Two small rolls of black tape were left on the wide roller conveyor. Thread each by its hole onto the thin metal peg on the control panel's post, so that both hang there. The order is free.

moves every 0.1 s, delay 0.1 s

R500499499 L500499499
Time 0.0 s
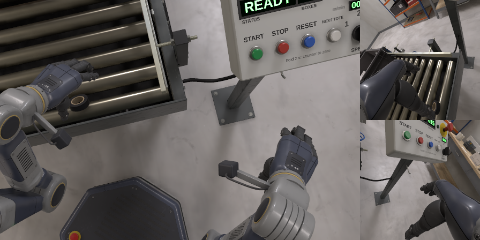C581 R546679257500600500553500585096t515488623i521606624m504606625r487607622l472604602e517695203 L439690292500600500447500415096t515512623i521394624m504394625r487393622l472396602e414706239

hold
Li501500500r500511501l500502501
Li502500500m501500500r500542494l502524507
L499500499i502500500m502500500r502563467l506554496
Lr503549448l507560468
R499500499 Lr502521458l505536455
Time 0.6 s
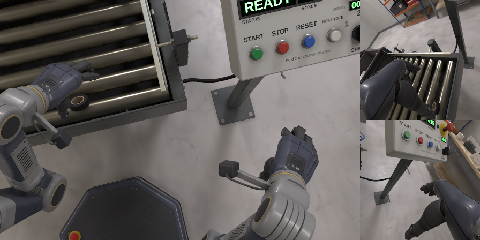C581 R546679257500600500553500585096t515488623i521606624m504606625r487607622l472604602e517695203 L439690292500600500447500415096t515512623i523395624m505394625r488440612l474426609e414706239

Ll501510466
Ll500499485
Rt500501500i500499500m500499500r500499500 Lt500499500i500502501m500501500r500499495
R499500500501501502500t500504501i500495501m500495500r500495500l500497502 L497503502499502499500t500495501i500508501m500505500r500499496l501499497
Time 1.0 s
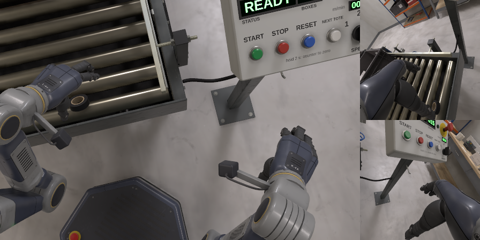C581 R546679257500600500553500585096t515488623i521606624m504606625r487607622l472604602e517695203 L439690292500600500447500415096t515512623i523394624m506394625r490461570l478462564e414706239

R497502501502502506500t500505501i500494501 L491508507497505498500
R495504502502503510500t500506501i500494501m500495500r500495500l500497502 L485515513495509497500t500493501m500505500l500500499
R493506503503504514500t500503501i500499500m500499500r500496500l500496502 L480520517493512495500t500497501i501499500m500501500
R493507504504505516500t500509502i500496501m500498500 L477523519492514494500t500492501i500503500m500504500r500500499l500500499
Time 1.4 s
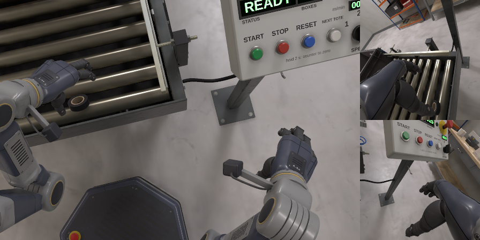C581 R545680258491600502555503583091t515494624i521599625m504601625r488601622l472601604e516695203 L436693296502600495441498419091t515506624i523403625m506399625r490460566l479461560e413706239

R493508504504506516500t500502500i500499500m500497500r500498500 L477525519492514493500t500499500i500501500r500500499l501500500
R492508503504506517500t500506501i500497501m500498500 L479528518492514493500t500495500i500503500
R492509503504505517500t500513501i500493501m500496500 L481529517492515494500t500503499i500499500r500500501l500500501e489496515
R492508503504505517500t500497499i500501499m500499500 L483531515492515494500e484496515
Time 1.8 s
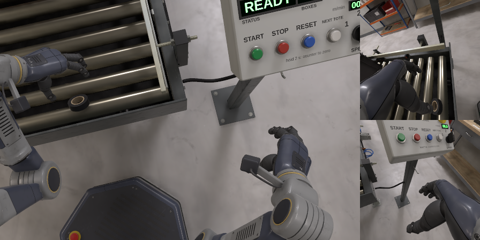C581 R540684260467594510560513579083t515499625i521596626m504598625r488598622l472598606e513696203 L427705304510598481424495435083t515501625i523404625m506403625r490460566l479461559e411705244

R492508503504506517500t500501500i500500499m500498500 L485533513492514494500e486496514
R492508503504506517500t500491498i500505499m500501500 L488533511492514494500t500501500i500499500e488495516
R492509503504506517500 L489534510492515494500e489492518
R492509503504506517500 L489535508493514495500
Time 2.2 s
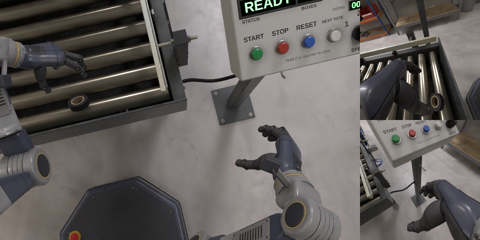C581 R536687262445581519561524575079t515501625i521595626m504596625r488598622l472598606e510698201 L420719310513593465411495454086t515504624i524403625m506403625r490460566l478461560e405703251

R492509503504505517500 L491533507493513495500
R492509503504505516500 L494527505494511496500
R491510503504506517500 L497520502496507497500
R491509502504506516500 L499511500498504498500
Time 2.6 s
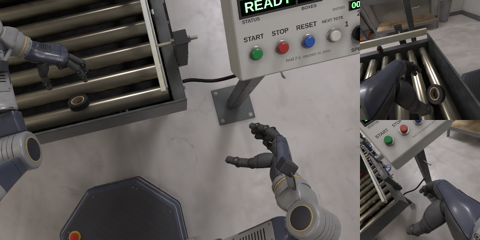C581 R532690265430566527560534572086t515497624i521597626m504597625r488598622l472598606e505701198 L416732313512588453404498472086t515504624i524402625m506403625r490460566l478461560e401698260

R492509502504505515500 L499504499
R493507502503504513500
R495505501502503509500
R498503501501502505500
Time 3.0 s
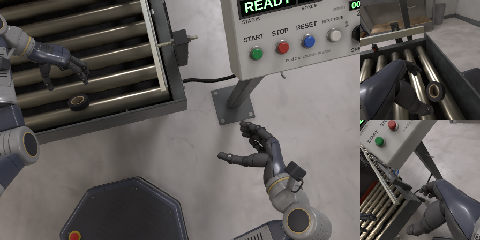C581 R528694267418544537556545569086t515496624i521597626m504597625r488598622l472598606e501704192 L416737313512586450403500477086t515504624i524402625m506403625r490460566l478461560e400697262

hold
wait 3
R500499498
L500498499
hold
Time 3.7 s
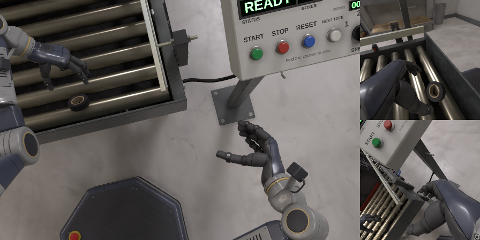C581 R527695267417540539555547569086t515496624i521597626m504597625r488598622l472598606e500704191 L416737313512586450403500477086t515504624i524402625m506403625r490460566l478461560e400697262

hold
L501500498
L503506495
L505513491
L505519487
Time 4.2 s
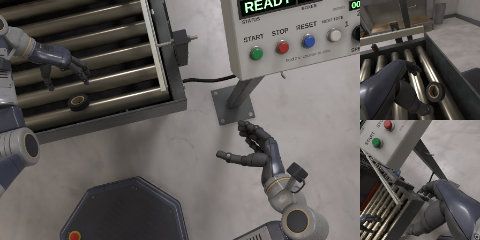C581 R527695267417540539555547569086t515496624i521597626m504597625r488598622l472598606e500704191 L416738312512586450403500477086t515504624i524402625m506403625r490460566l478461560e400698261

L505523484
R499499499 L505523484
L504520487
L503515490
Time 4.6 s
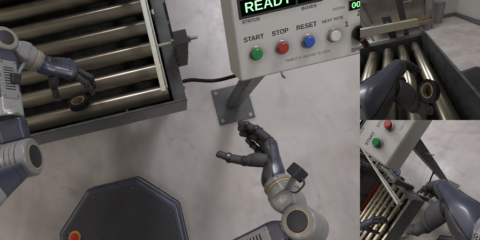C581 R527695267417540539555547569086t515496624i521597626m504597625r488598622l472598606e500704191 L418746307512586450403500477086t515504624i524402625m506403625r490460566l478461560e401701255

L502511492
L501506495
hold
hold
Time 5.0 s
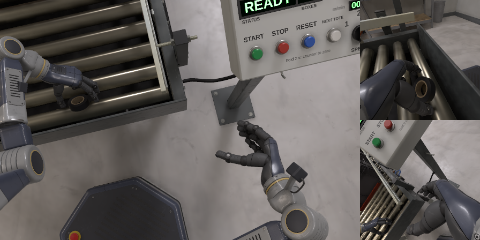C581 R527695267417540539555547569086t515496624i521597626m504597625r488598622l472598606e500704191 L419753303512586450403500477086t515504624i524402625m506403625r490460566l478461560e402702252

L500499499
Lt500495500i500504500m500504500
Li500505500m500505500
Lt500495500i500504500m500505500
Lt500495500i500504500m500505500
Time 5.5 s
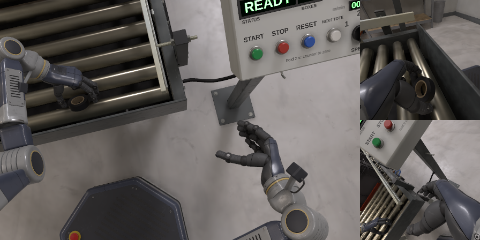C581 R527695267417540539555547569086t515496624i521597626m504597625r488598622l472598606e500704191 L420753303512586450403500477079t515500624i523406626m506406625r490460566l478461560e402702252

Lt500495500i500505500m500505500
Lt500495500m501505500
Lt500495500i500504500m501505500
Lt500495500i500505500m500505500
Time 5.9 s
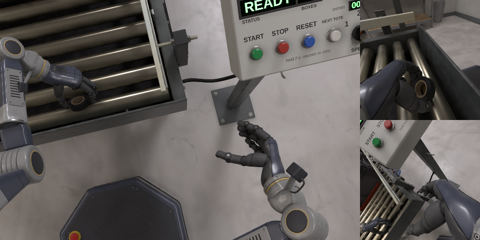C581 R527695267417540539555547569086t515496624i521597626m504597625r488598622l472598606e500704191 L419753303512586450403500477066t515494624i523412625m506413625r490460566l478461560e402702252

Lt500496500i500505500m500505500
Lt500496500i500505500m500505500
Lt500501500i500505500m500501500
Li500505500
Lt500495500i500501500m500502500r500500499l500500499
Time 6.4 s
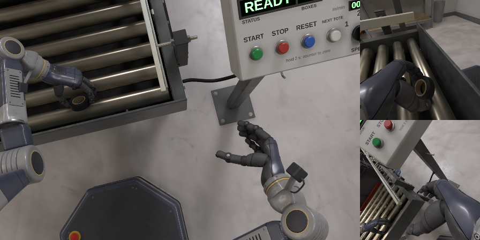C581 R527695267417540539555547569086t515496624i521597626m504597625r488598622l472598606e500704191 L420753303512586450403500477058t515491624i523418625m506418625r490460566l478461560e402702252

Lt501485499i500503500m500506499r500500497l501500497
Lt501477497i499507499m500510498
Li499509499r500500497l501499497
Lt501479497i499511499m500512498r500500497l501500497
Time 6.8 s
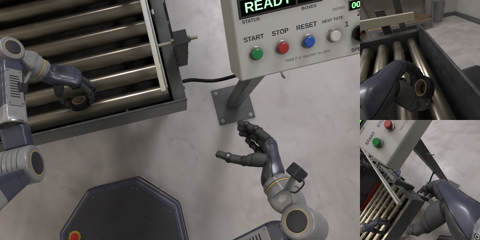C581 R527695267417540539555547569086t515496624i521597626m504597625r488598622l472598606e500704191 L419753303512586450403500477055t516488624i524418626m506419625r490460564l479461558e402702252

Lr500500497l500500498
Lr500500497l500500498
Lr500500497l500500498
hold
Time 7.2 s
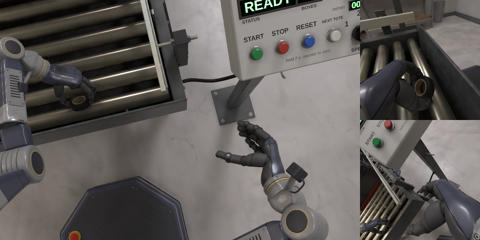C581 R527695267417540539555547569086t515496624i521597626m504597625r488598622l472598606e500704191 L420753303512586450403500477054t516488624i524419625m507419625r490460560l479460555e402702252

L500498499r500499498l500499498
L500489499
L501478499
L502468498500500498500r500499499l500499499
